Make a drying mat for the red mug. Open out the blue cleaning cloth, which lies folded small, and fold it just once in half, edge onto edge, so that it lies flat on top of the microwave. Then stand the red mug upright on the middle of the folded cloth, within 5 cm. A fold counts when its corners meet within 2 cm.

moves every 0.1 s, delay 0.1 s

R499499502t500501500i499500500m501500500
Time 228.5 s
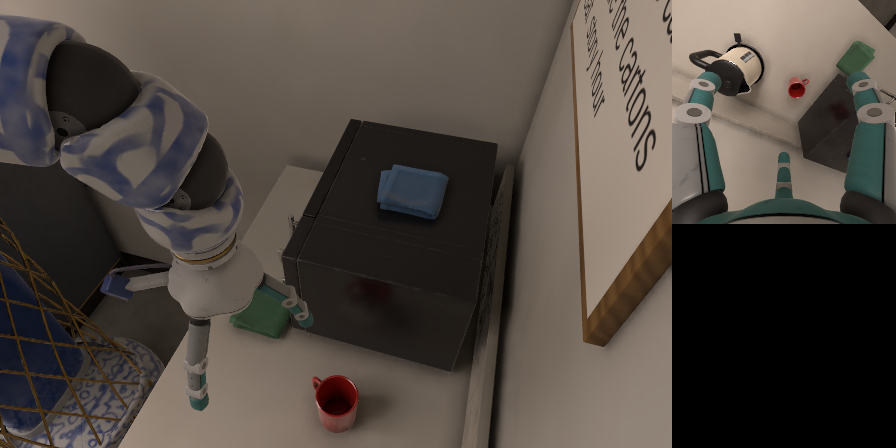C547 R471617326500600500531500595142t500418647i571541647m429541647e406554328

R503501513501504498500t500512500i490494500m510494500
R509505529503511496500
R514508544504517494500t500511499i491495499m509495499
R517509551505520493500t500507499i491495499m509495499
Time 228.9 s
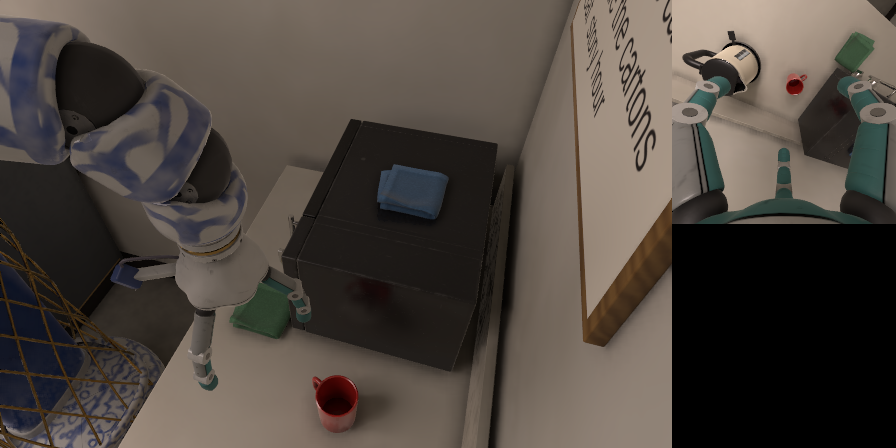C547 R473618331503600502538497592126t500429647i561535647m439535647e406556329

R517509554505521493500t500506500i490495500m510495500
R517511555506521493500t500505500i490494500m510494500
R517511554506522493500t500506500i489494500m511494500e501517523
R518510554506522492500t500507500i490494500m510494500
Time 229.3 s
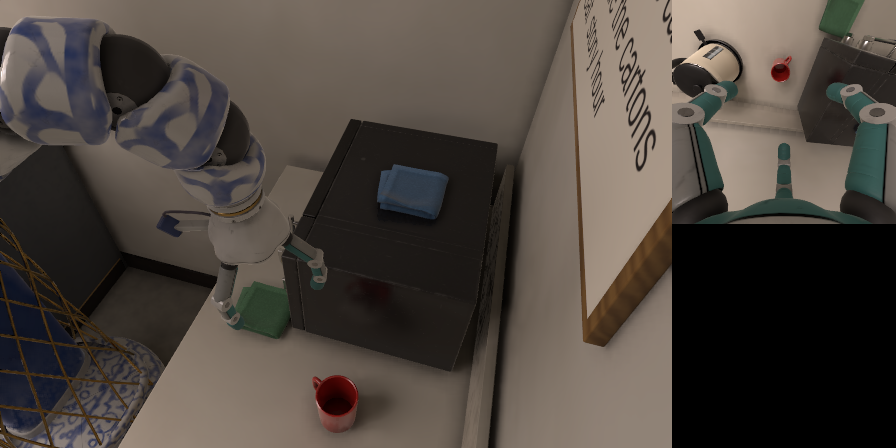C547 R480622349511599506559488580104t500436647i551530647m449530647e407563336

R518509554506521492500t500508500i490494500m510494500
R517509554506521492500t500508500i496497500m504497500
R518510555506521492500t500508500i496497500m504497500
R517510554505521492500t500509500
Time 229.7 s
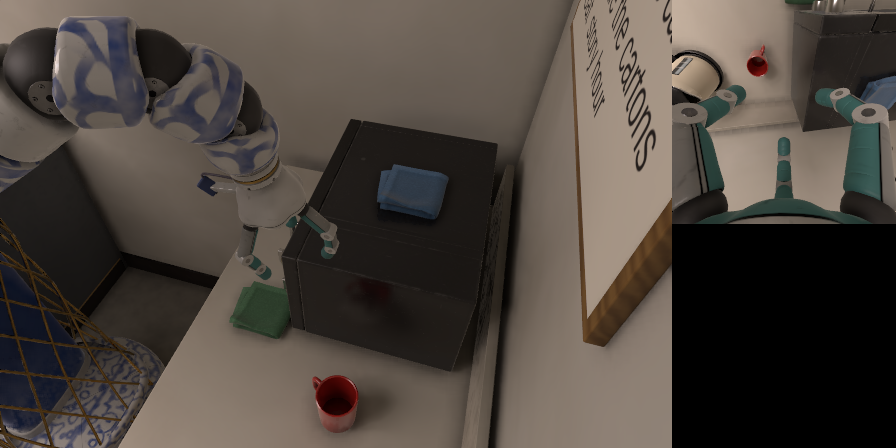C547 R487626369523597508578477559083t500447646i541524647m459524647e408569348

R518510554505521492500t500499500i499500500m501500500
R517511553505521492500t500507500i486492498m514492498
R518511553506522492500t500504500i499500500m501500500
R518510554506521492500t500512499i489494498m511494498
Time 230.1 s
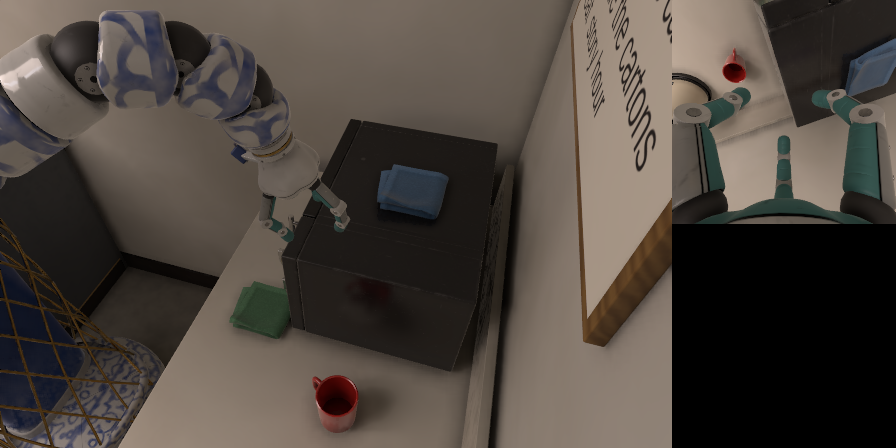C547 R494630387533594507587467536066t500454647i533519646m467519646e408571361

R518509553505521492500t500501500i506503501m494503501
R517510554505521492500t500499500e504494548
R517510552505521492500e503493548
R515509549505519493500i503502500m497502500e506503546
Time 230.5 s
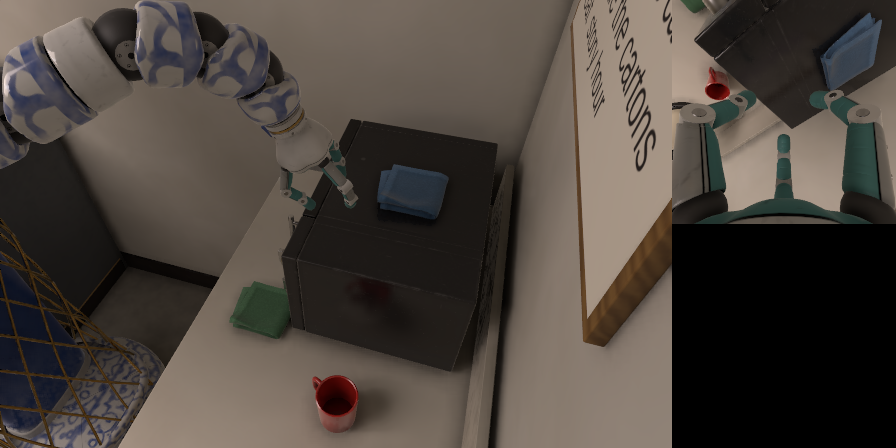C547 R500633403541591504590459515070t500456646i537521647m463521647e410571372

R515509545504518493500e507509546
R515508545504518493500e507508548
R515509546504518493500e506502551
R514508546504517493500
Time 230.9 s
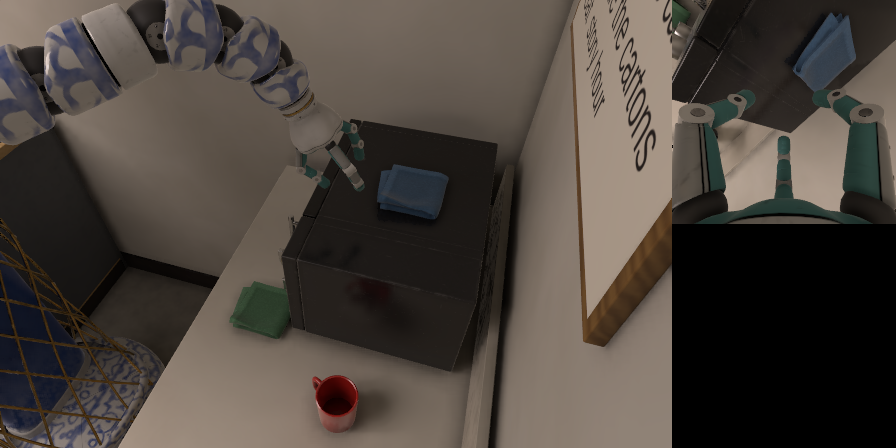C547 R506636418548588499587452492073t500455646i539522647m461522647e412572388

R513508542504517494500
R512508539504516494500
R512505536504514494500
R510506532503512495500
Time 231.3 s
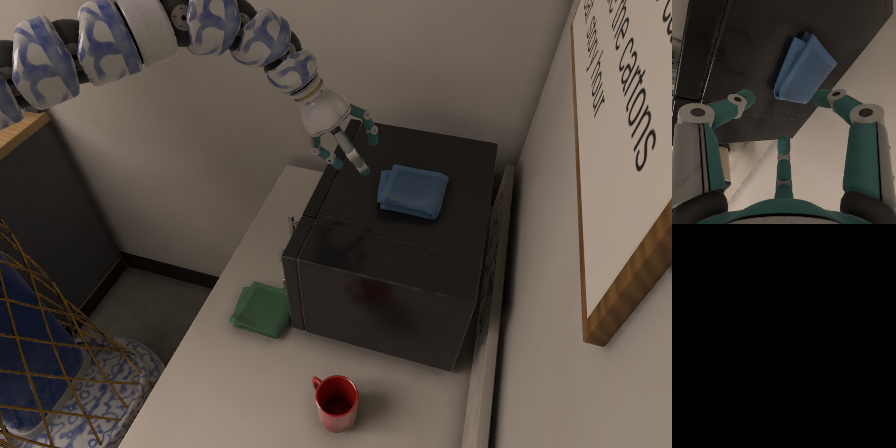C547 R512638432553584494581447473074t500455646i539522647m461522647e414571406

R509506529502512496500
R507506525502510497500
R504503517501507497500
hold
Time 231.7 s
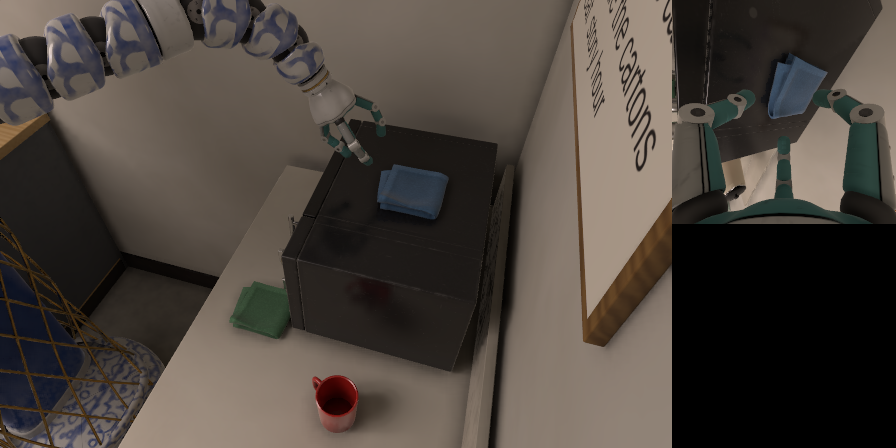C547 R515641442555583489574445461074t500455646i539522647m461522647e416576419

hold
R499500499
hold
R499500500
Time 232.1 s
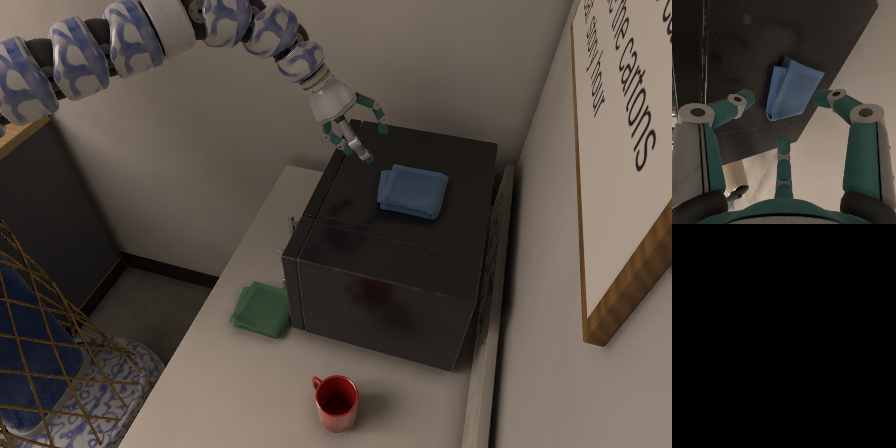C547 R516641443556582488573444460074t500455646i539522647m461522647e416578422

hold
R499501498499498500500t500505500i496497500m504498500e501505497
R503508490496493498500e501523486
R507515482493488495500t500505500i496498500m504498500e499537476
R509520477491484494500t500501500i499500500m502499500
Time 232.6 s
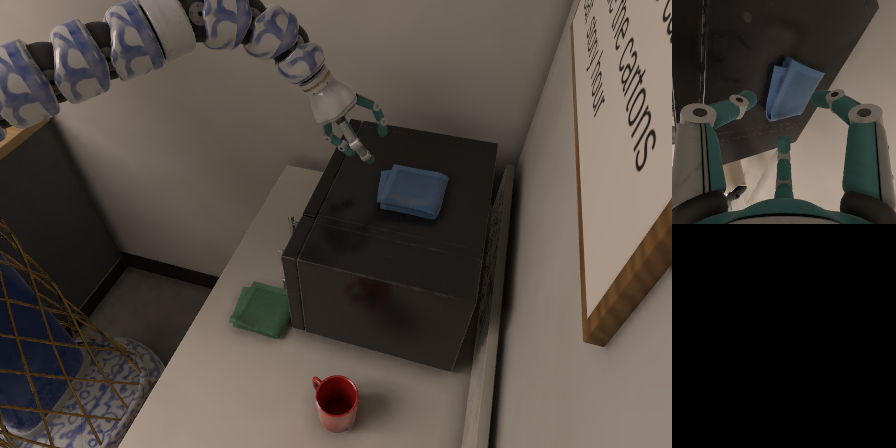C547 R516642442557581488573443463068t500458646i537521647m463521647e416581421

R510520478491483493500t500509498i488493497m512493497
R508521480492485494500t500502500i497499500m502498500
R507521485494489496500t500511498i486492497m513492497
R505520490t500498501i503502501m497502501
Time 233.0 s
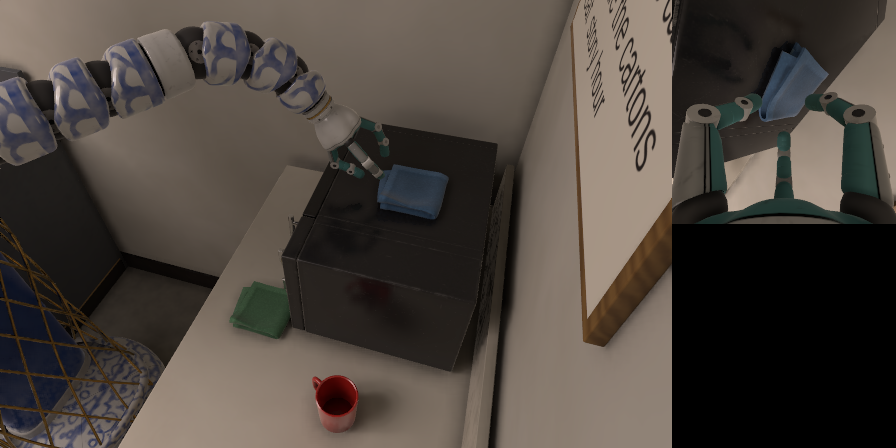C547 R520649434565575492574434485053t500464646i530517646m470517646e415590410

R505519494499497499500
R506514497
R506509498
R503504500
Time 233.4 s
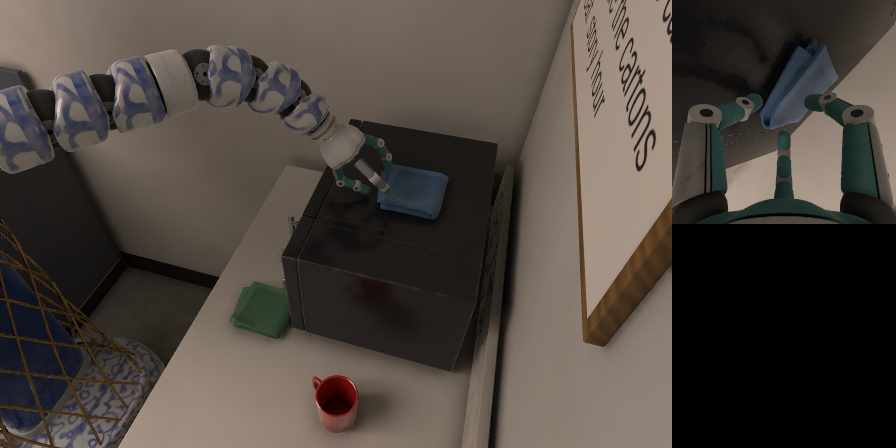C547 R522655432566575493574433489056t500463646i531518646m469518646e416593408

R501501500
hold
R499499500
hold
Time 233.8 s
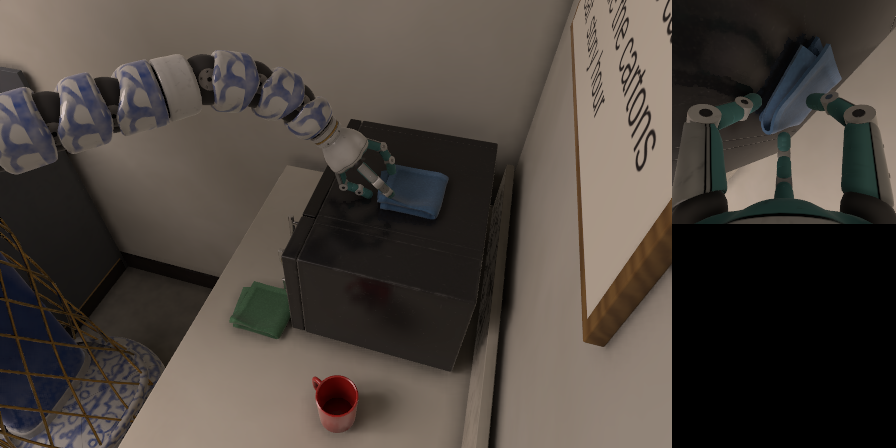C547 R523657431566575493574433489058t500463646i532519646m468519646e417594409

hold
hold
R499498500
R498497501
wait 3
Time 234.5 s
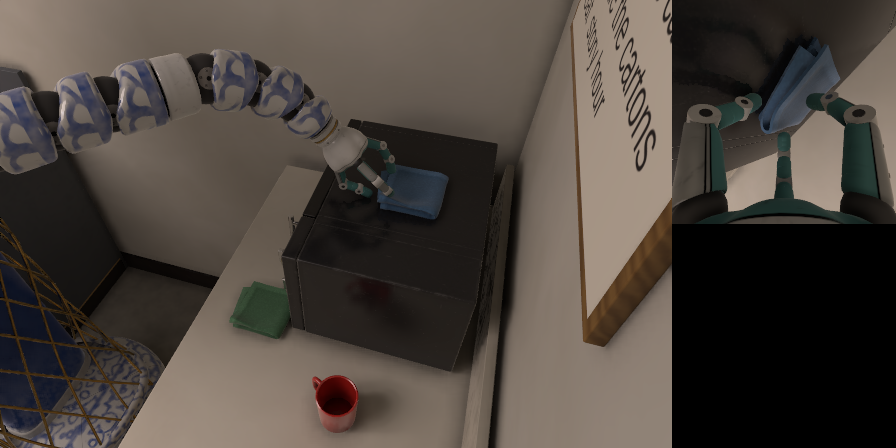C547 R523656432566574493574433489058t500463646i532519646m468519646e416593409

R502499499
R506500497
R508499497
R508497499
R508495498
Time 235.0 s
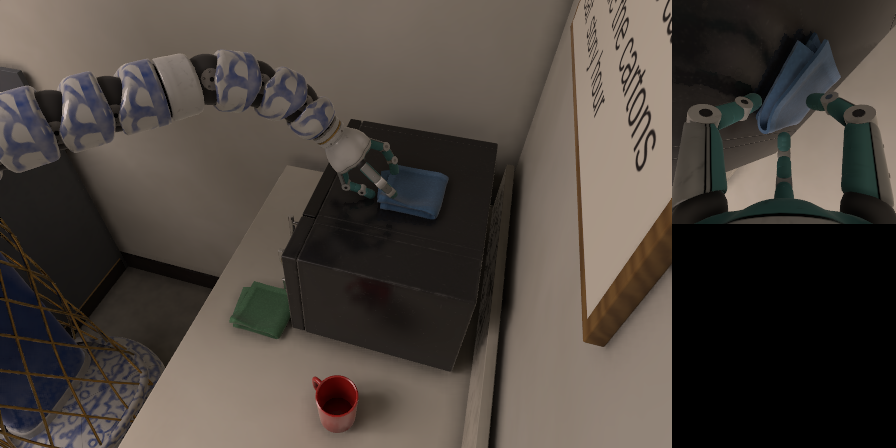C547 R525657431566575493574433489058t500463646i532519646m468519646e418593409

R508494498
R509495497
R509497497
R507498497
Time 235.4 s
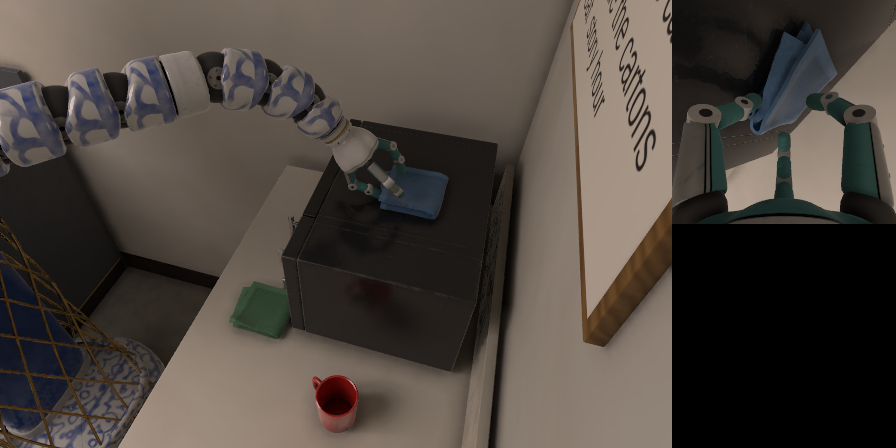C547 R529655430566575493574433489058t500463646i532519646m468519646e421593411

hold
hold
hold
hold
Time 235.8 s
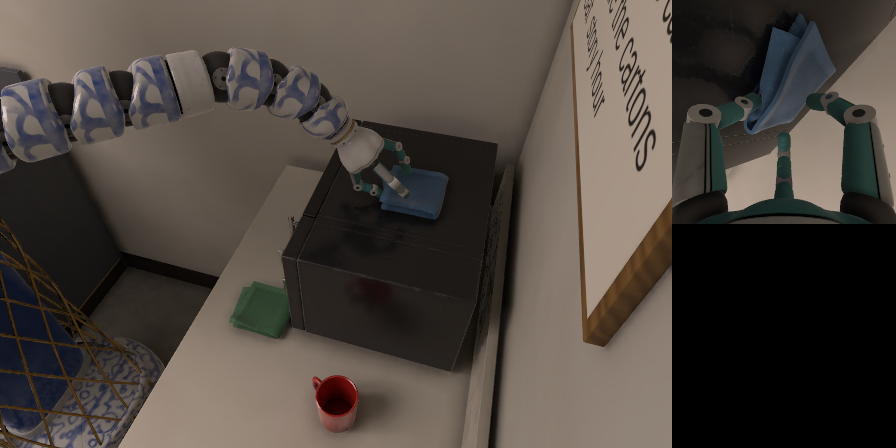C547 R531655429566575493574433489058t500463646i532519646m468519646e421593412

hold
Rt500510500i491495500
Rt500511504i492495503
Rt500511503i492495502
Rt500514501i492495502
R498499501t500519497i490494500
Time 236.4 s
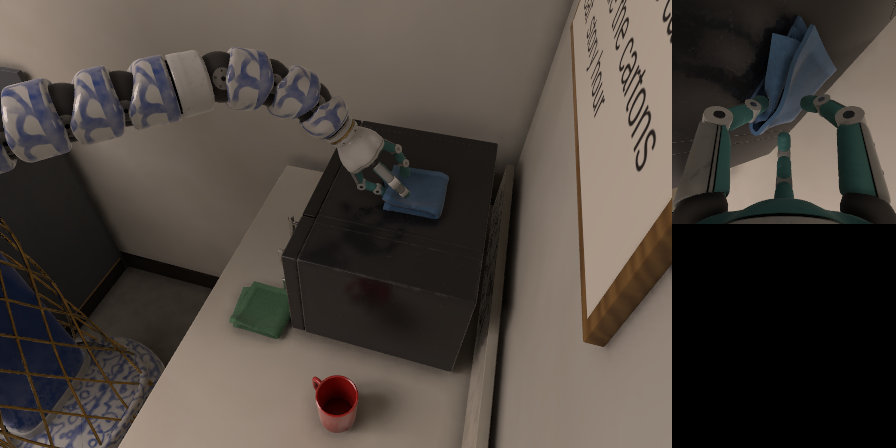C547 R531655429566575493574433489046t500473649i525515648m468519646e421593412

Rt500518496i489494499
Ri487493497
Ri488493496
Ri491494497
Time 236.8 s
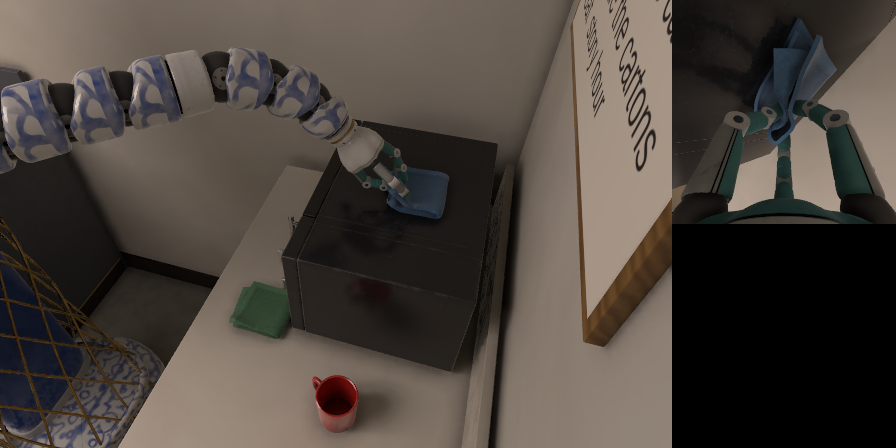C547 R530655429566574493574433489025t500492646i514509648m468519646e421593412

hold
hold
R498492500503504499500
R498485500506507499500
R498479500509510499500
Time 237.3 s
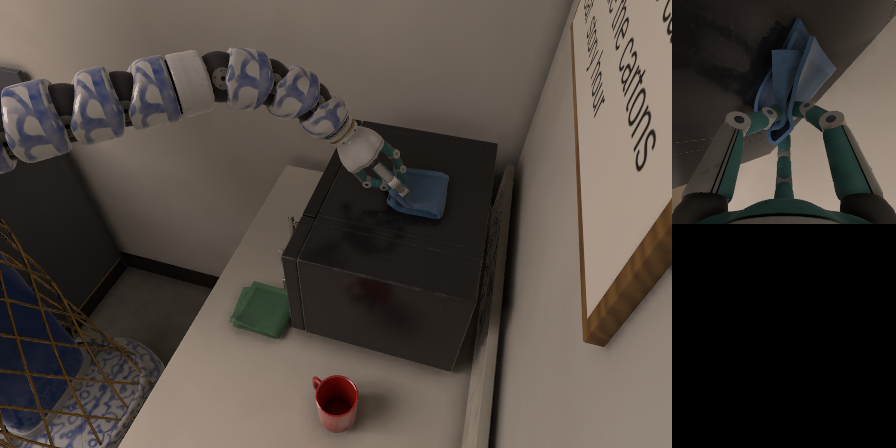C547 R530655429566574493573433487024t500491647i513507649m468519646e421593412

R498478500510511499500
R499477500510511499500
R498481500509511499500
R498485500506508499500
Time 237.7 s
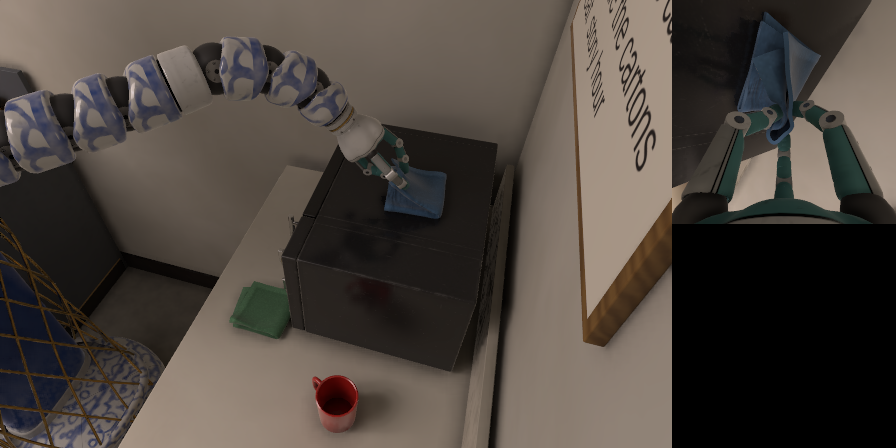C547 R530647429566574493570435469024t500491647i513507649m468519646e420595412

hold
hold
R499498501
hold
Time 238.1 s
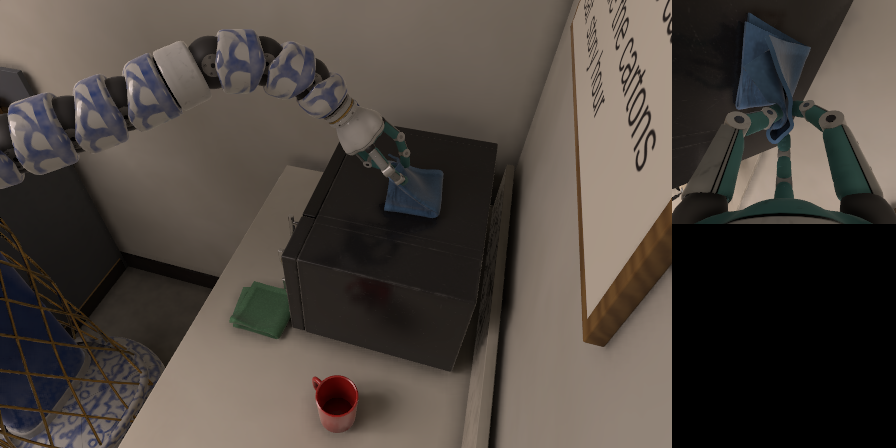C547 R530644429567574493567436463024t500491647i513507649m468519646e420596413

hold
R504484494503503496500
R509468488505505493500
R513456483507507490500
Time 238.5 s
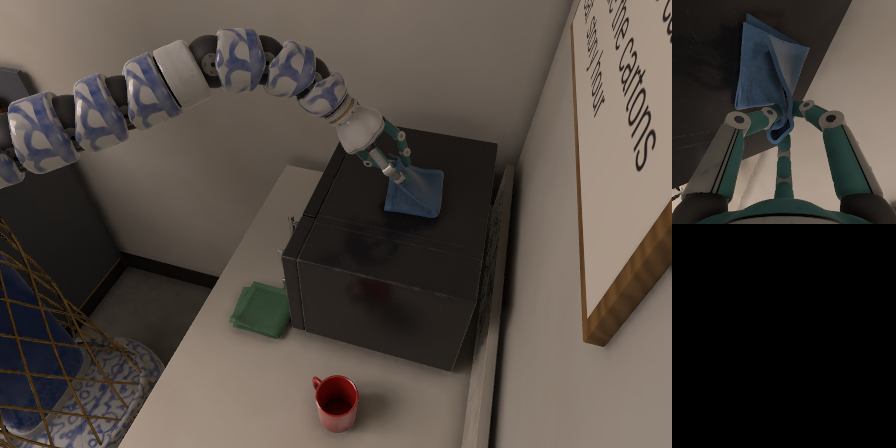C547 R531643429567574493567435462024t500491647i513507649m468519646e420596413

R514452482508507489500
R514454482508508489500
R515453482508508488500
R516456480507507488500
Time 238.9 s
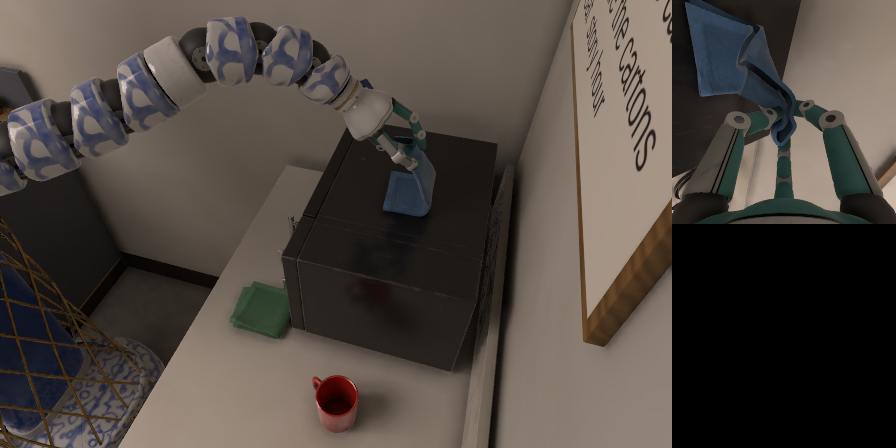C547 R536628423575566493555432451024t500492647i513507649m468519646e420595410

R516460477505506489500
R517465473503504490500
R517469471501502490500
R517473468500501491500
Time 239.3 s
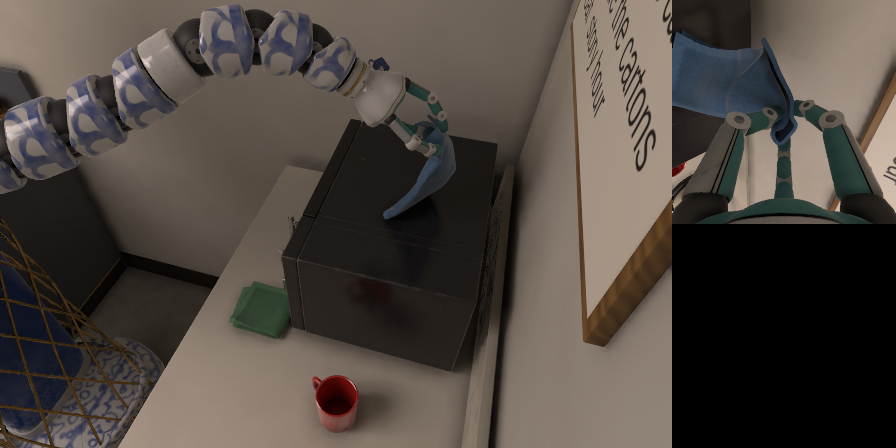C547 R542614415582557491543430443024t500492646i514507649m468519646e421591406

R517476466500500491500
R518476466499500491500
R516479468499500492500
R511485478
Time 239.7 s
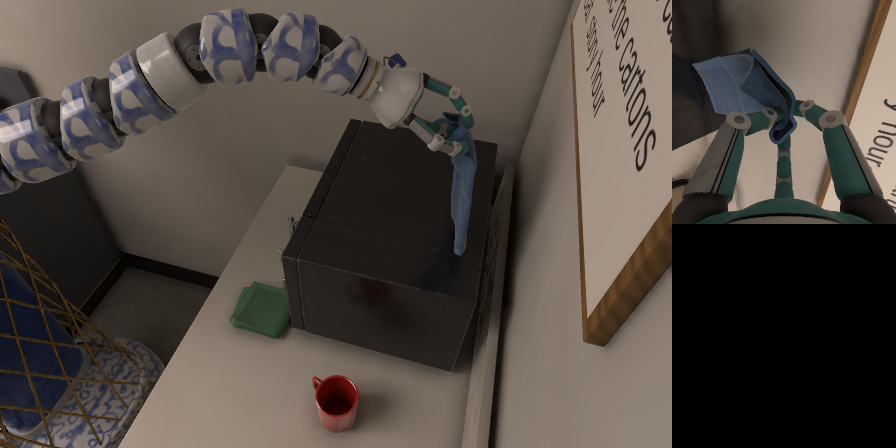C547 R550604402588547490534425443024t500492646i514507649m468519646e424588397

R505492488
R500498497500500499500
R499499500500500499500
hold
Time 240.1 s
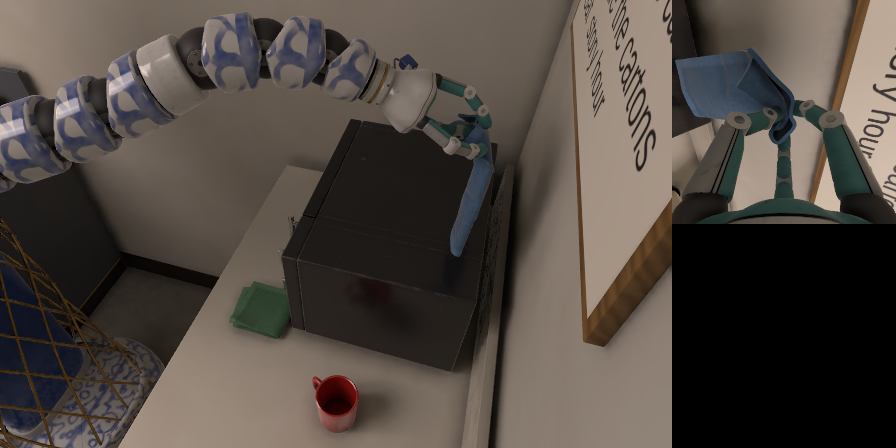C547 R552601398589544490531424443024t500492646i514507649m468519646e425587395

hold
hold
hold
R498500501
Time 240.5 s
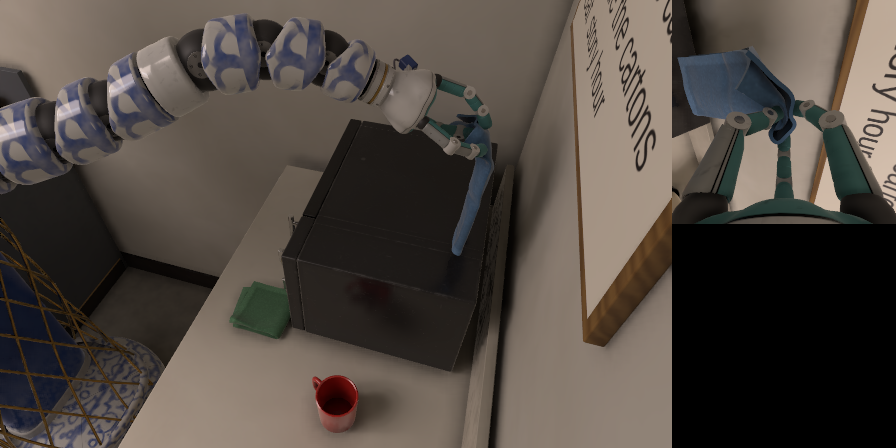C547 R552601398589544490531424443024t500492646i514507649m468519646e425587395

hold
hold
hold
hold
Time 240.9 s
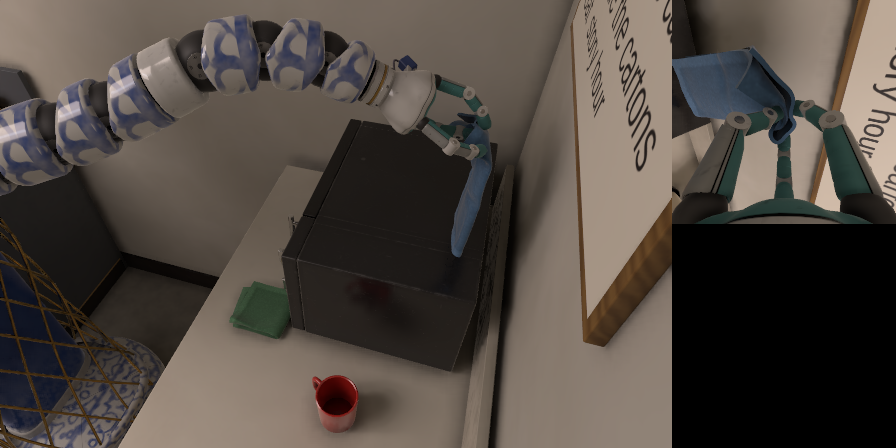C547 R552602398589544490531424443024t500492646i514507649m468519646e424588395

hold
hold
hold
hold
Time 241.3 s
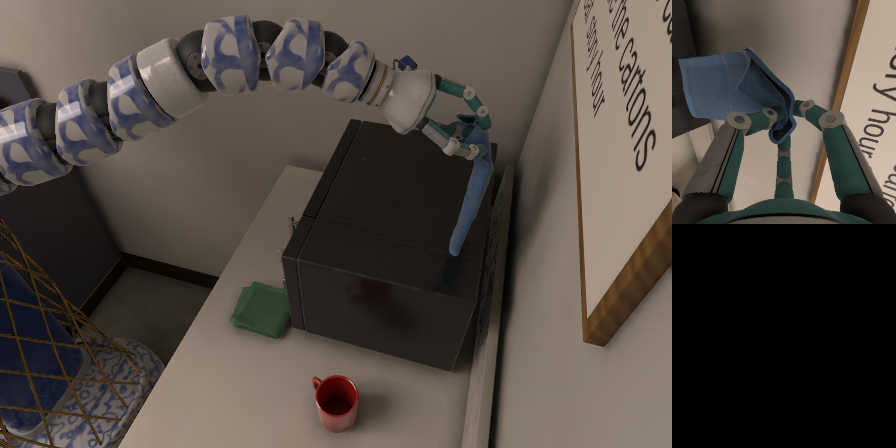C547 R552602398589544490531424443024t500492646i514507649m468519646e424588395

hold
hold
hold
hold
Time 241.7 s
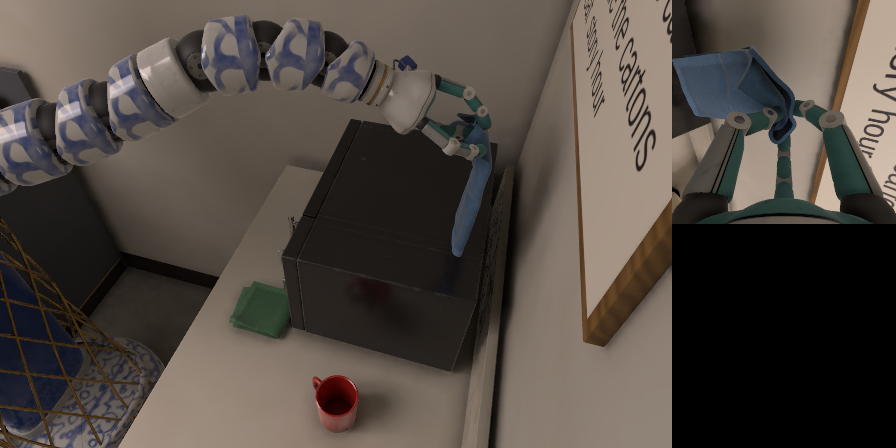C547 R552602398589544490531424443024t500492646i514507649m468519646e424588395

hold
hold
hold
hold
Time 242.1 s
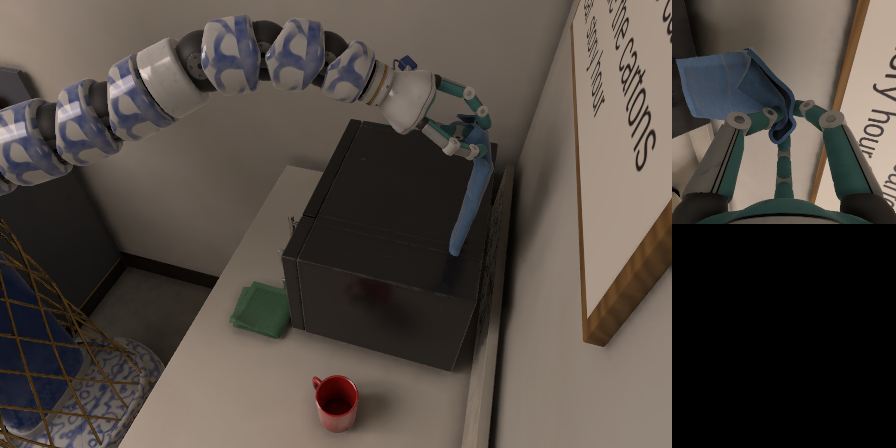C547 R552602398589544490531424443024t500492646i514507649m468519646e424588395

hold
hold
R490512504500500502500
R481526507500500504500e492528499
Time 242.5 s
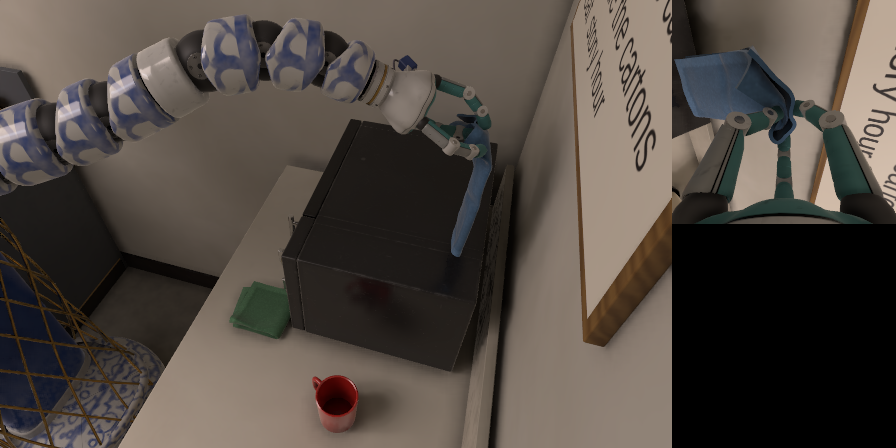C547 R552602398589544490531424443024t500492646i514507649m468519646e424588395

R472536509501500506500e487540500
R469535510501500507500e487540506
R465534512501500508500e485538510
R463530514501500509500
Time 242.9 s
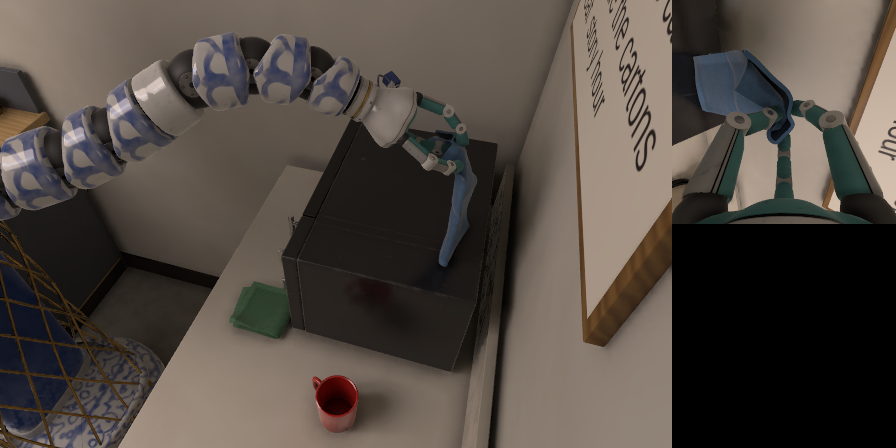C547 R544612401587549491536426443024t500492646i514507649m468519646e421600396

R460529515501500509500
R460527514501500509500
R462529515500500509500
R464529515500500509500
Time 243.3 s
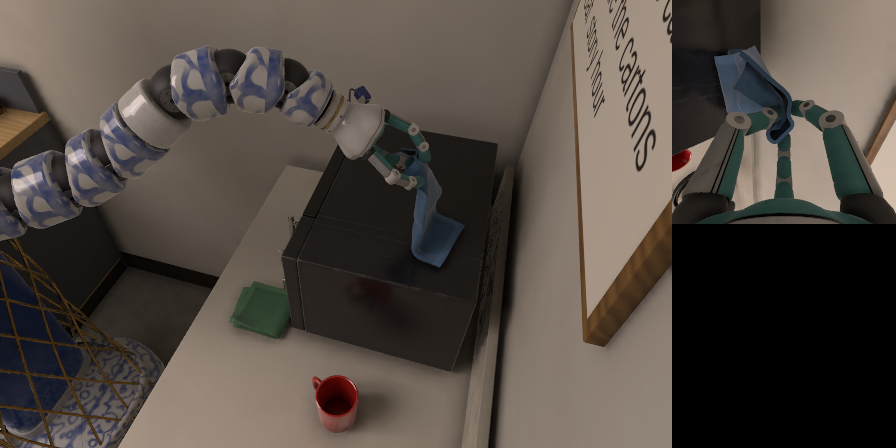C547 R531623405581557492543431442024t500492646i513507649m468519646e415612401

R467531515500500509500
R469533514501501508500
R471533514501501507500
R472533513501501507500
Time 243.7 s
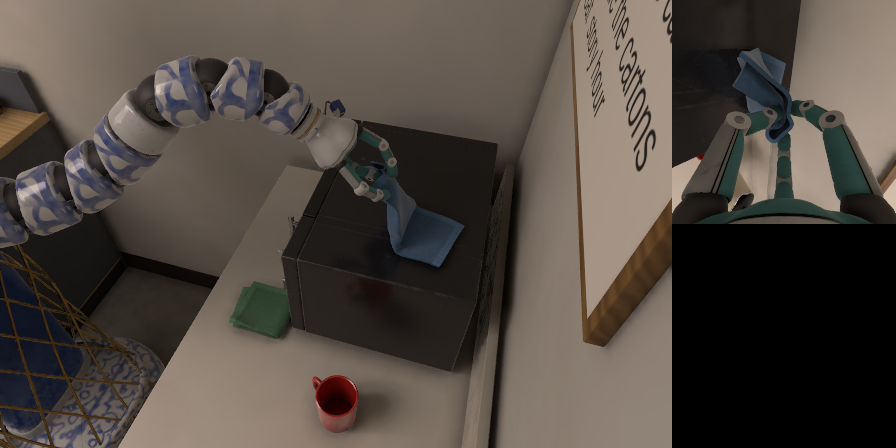C547 R520634410575565492550436442024t500492647i513507649m468519646e409620406

R472533511500500507500
R473533509500500507500
R475528505500500506500
R478524501500500505500
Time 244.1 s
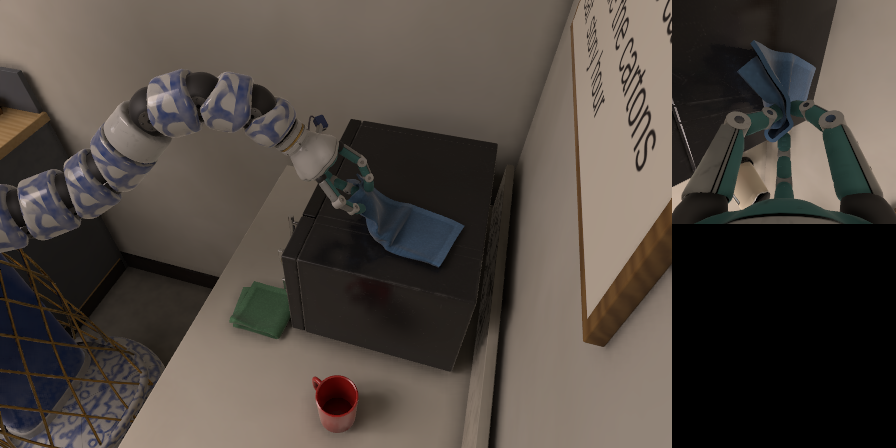C547 R511646413570571493554440441024t500491647i513507649m468519646e403628411

R480522499500500504500
R481522498500500504500
R481521497500500504500
R482519497501500504500
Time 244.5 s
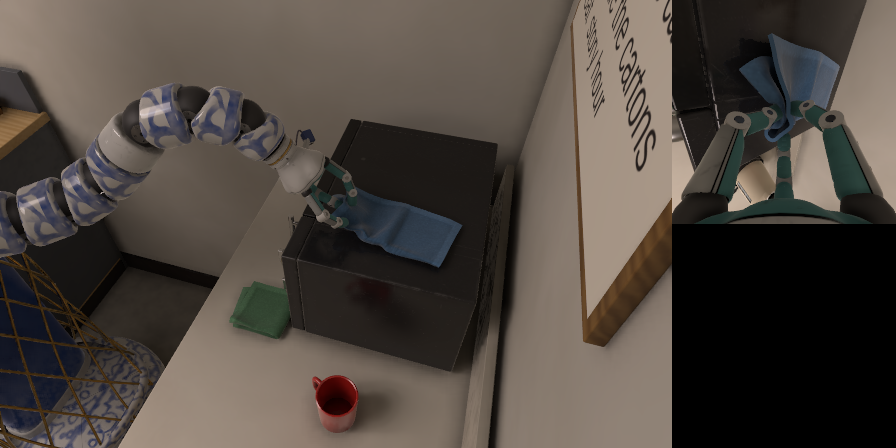C547 R503655413566575493558444441024t500491647i513507649m468519646e398636413

R486514497
hold
hold
hold
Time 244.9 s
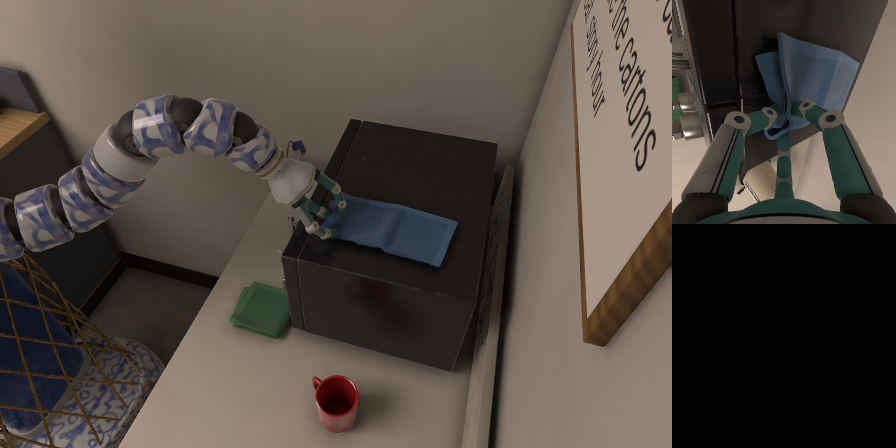C547 R499660412564577494559446440024t500491647i513507649m468519646e396638413

R499499501
hold
R498499501
R496499502
R493499502
R492499503
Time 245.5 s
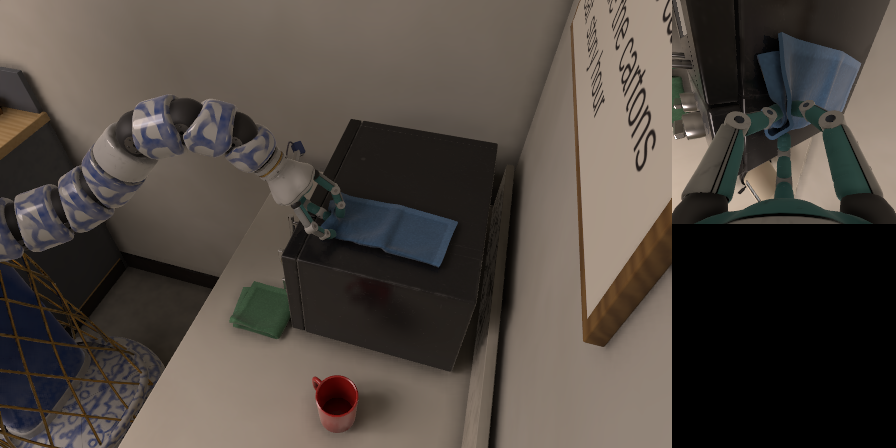C547 R498660412564577494559446440024t500491647i513507649m468519646e396638413

R493499503
hold
hold
hold
